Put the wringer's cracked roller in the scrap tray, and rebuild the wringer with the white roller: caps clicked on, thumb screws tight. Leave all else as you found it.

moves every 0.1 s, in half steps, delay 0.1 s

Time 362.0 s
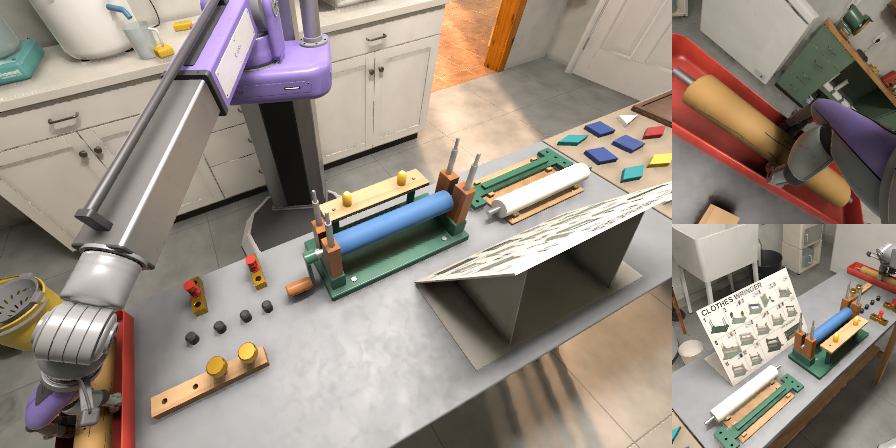C550 R390637269500600500409500458050t515516622i523584623m506579622r491531577l482531569e416583309

R498502501t501514498m500495500l502499496
R498490501t500507499i500496500m500492500r500499496l502500496
R498478501t500497501i501501500m500498501r500499496l502500496
R499466503t500495500i501503500m500499500r500499496l501500497
R500458504r500500498l500500501
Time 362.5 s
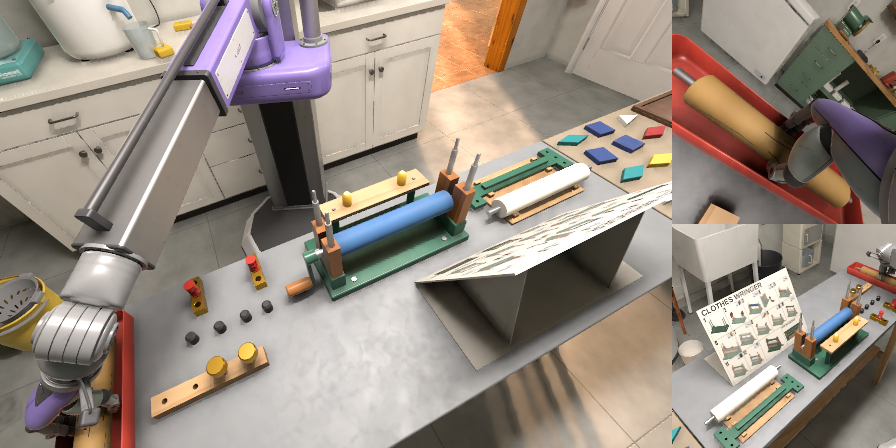C550 R390637269500600500410500457045t515517622i523577623m506576623r492530572l483531563e416582309

R500462504t500499500i500501500m500504500r500501503l499500504
R499466503t500497500i500503500m500507500
R499468503i500504500m500507500r500501503
R499474503i500503500r500501503l500501502
R499484503r500501503l500501502
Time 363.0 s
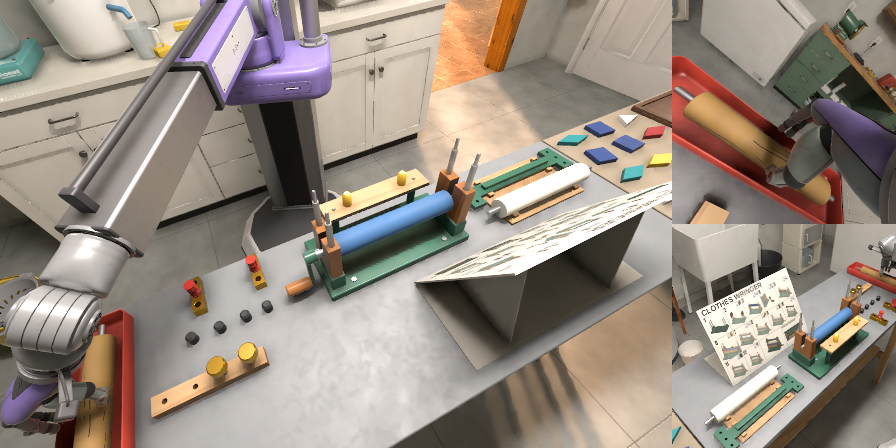C550 R390627270500600500410500457055t515512622i524583623m506583623r492531575l482531566e416573310

Rl500501505
hold
Rl500501502
R499496503t500497500i500503500m500503500l500500501
R501488504t500496500i500504500m500504500l500500501
R503474507500498500500t500496500
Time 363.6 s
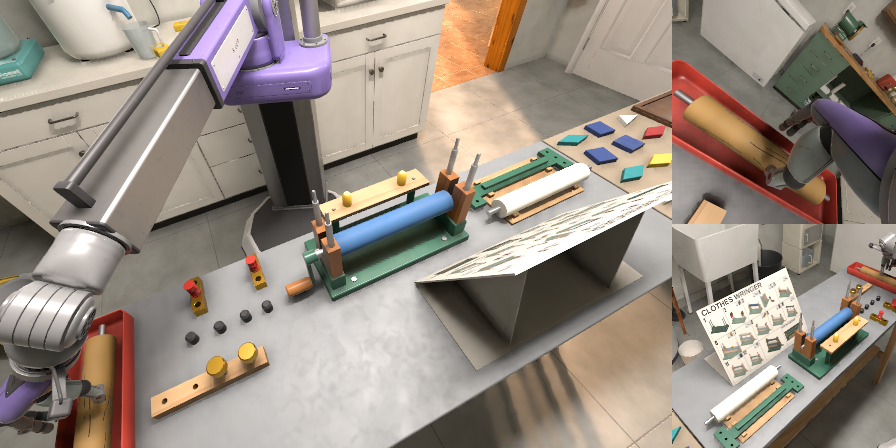C550 R390625270500600500410500457060t515510622i524585623m507585623r492532578l482532570e416572310

R506450510500496500500
R508430514500496500500
R511408517500494500500
R512394521500492500500
R523390527500492500500
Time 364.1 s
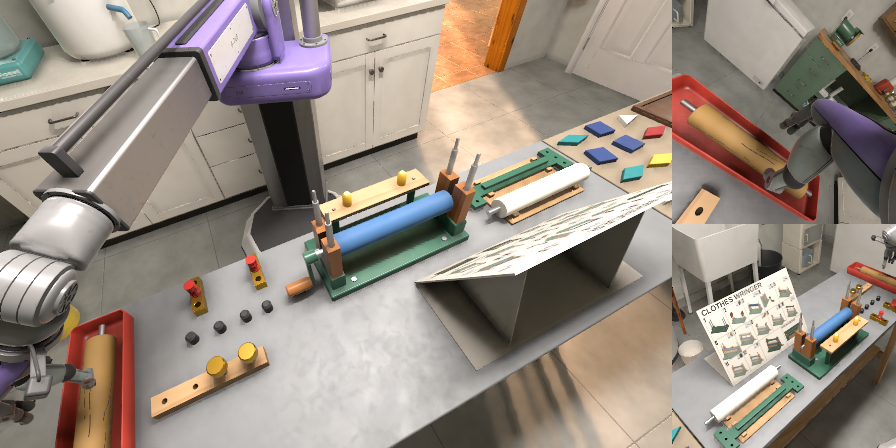C550 R392612272500600500411500455065t515508622i524587623m507587623r492532578l482532570e417560313

R536398538500490500500
R553416548500482500500
R565434559500476500500
R579450566500474500500
R583460571500474500500
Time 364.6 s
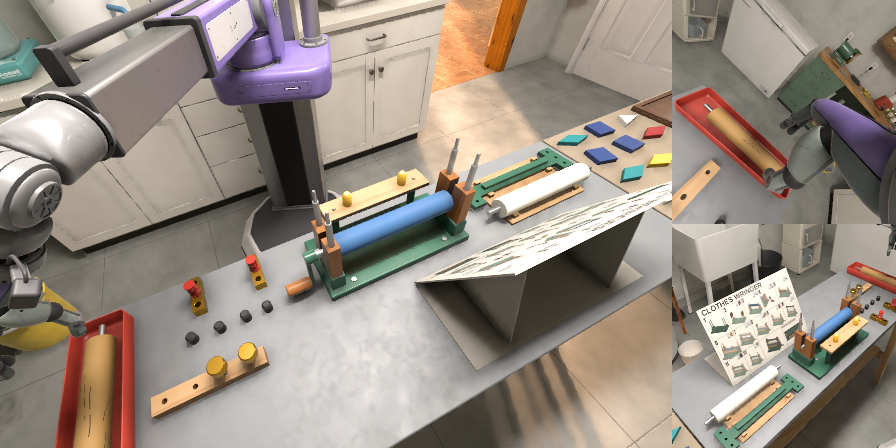C550 R403588283500600500418499443065t515508622i524587623m507587623r492532578l482532570e425540327

R586464574502472499500
R584466575502474499500
R584466575502474499500
R587468576501474497500
R585468572501474497500
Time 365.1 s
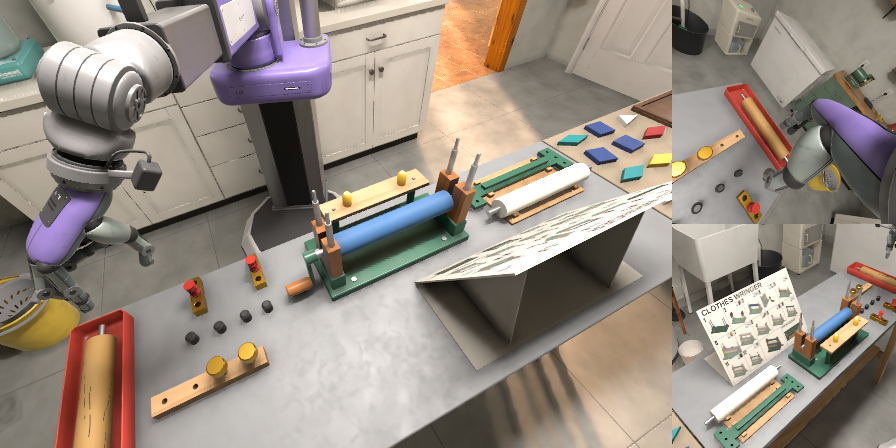C550 R425579301499600500433499425065t515507622i524587623m507587623r492532578l482532570e440533349

R585472570502474499500
R588472569502472499500
R590474568501472497500
R593476563499474498500
R596484555499478498500
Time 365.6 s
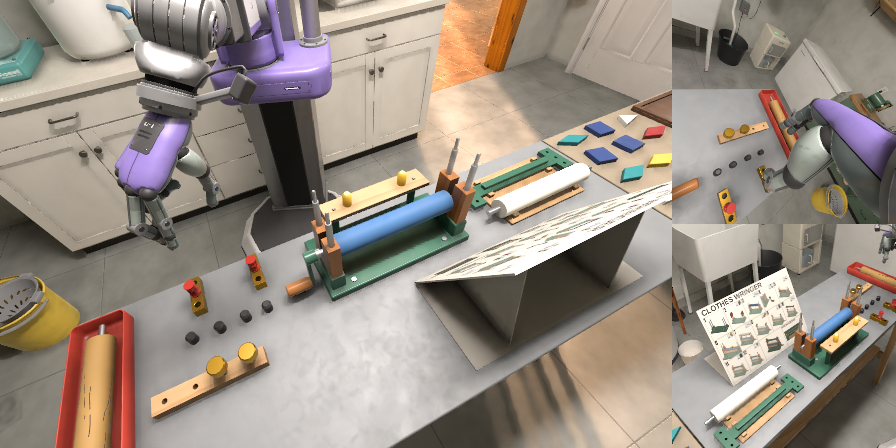C550 R448572319499600500453499412065t515507622i524587623m507587623r492532578l482532570e453527370

R601490551502478499500
R602496549502480499500
R605498550502480499500
R602498549501480497500
R603498551501478497500
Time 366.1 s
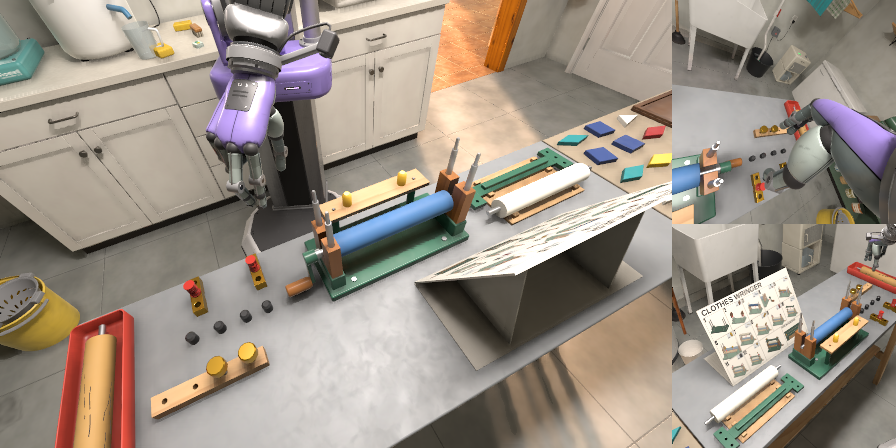C550 R476570334499600500473499404065t515507622i524587623m507587623r492532578l482532570e473526386

R600498549501478497500
R602498549501480497500
R603500546501480497500
R603500546502480499500
R603500546500480500500
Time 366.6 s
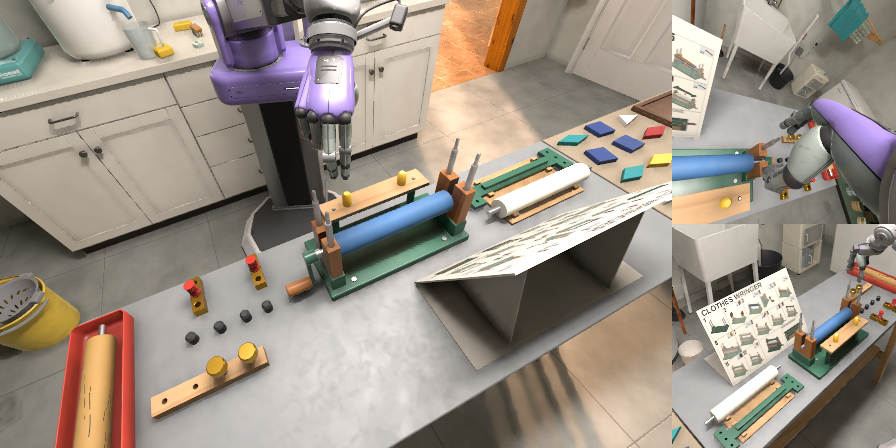C550 R500569345499600500489500401065t515507622i524587623m507587623r492532578l482532570e487526394

R603502546499480498500
R603502544501478497500
R604502544501478497500
R603502544501480497500
R601500547501480497500
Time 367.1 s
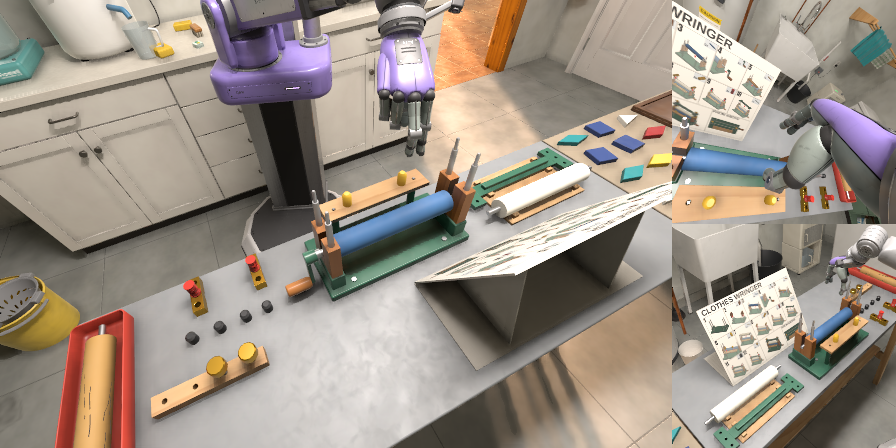C550 R530570358499600499509499400065t515507622i524587623m507587623r492532578l482532570e509526404

R602498549502480499500
R602498549500480500500
R604500548499478498500
R603498546501478497500
R600496543501480497500
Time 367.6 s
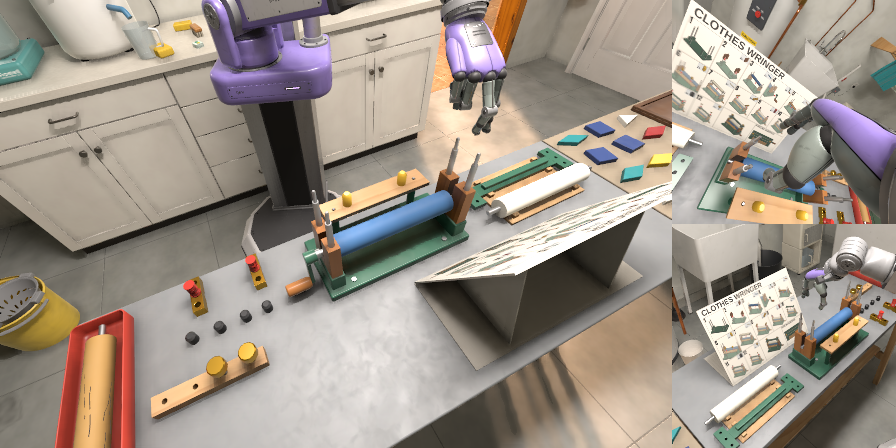C550 R554570369499600499525500403065t515507622i524587623m507587623r492532578l482532570e525526411

R601498545501480497500
R603506546499480498500
R606520541500484500500
R603532534502492499500
R601540528501496497500
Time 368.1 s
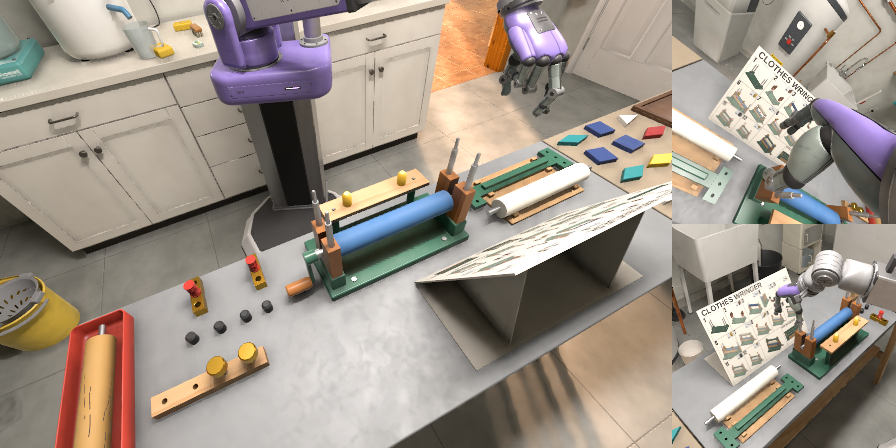C550 R581572381499600499541500409065t515507622i524587623m507587623r492532578l482532570e545527417

R599544524
R597548519
R592554516
R577562516
R557566515
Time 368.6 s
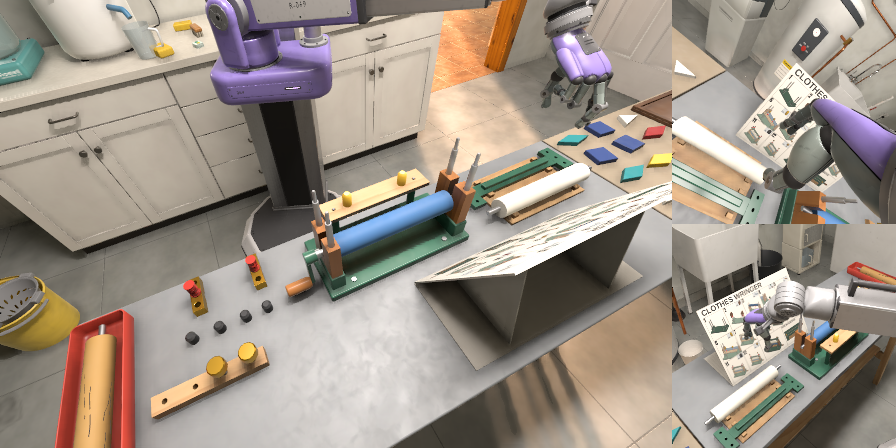C550 R607585387499600500543500410065t515507622i524587623m507587623r492532578l482532570e569537421

R537570512
R522570507
R511570502
R507572502
R503570501
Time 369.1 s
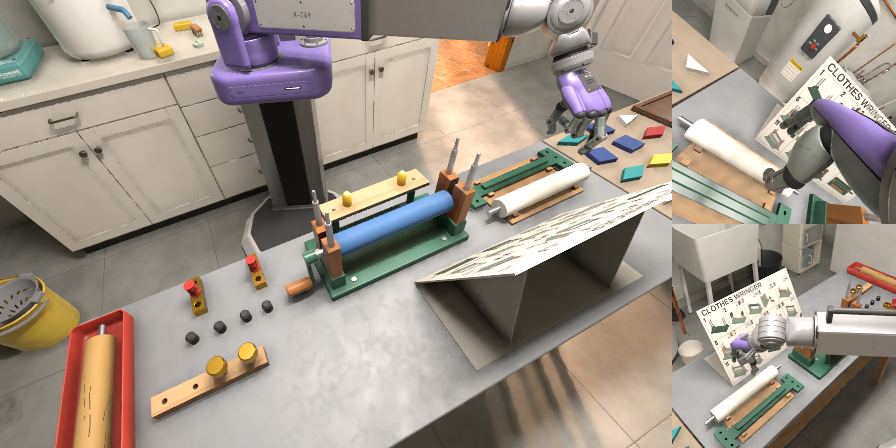C550 R617603390500600500543500410065t515507622i524587623m507587623r492532578l482532570e579553423

R501568497
R501568497
R500566500
R501552502
R499538503
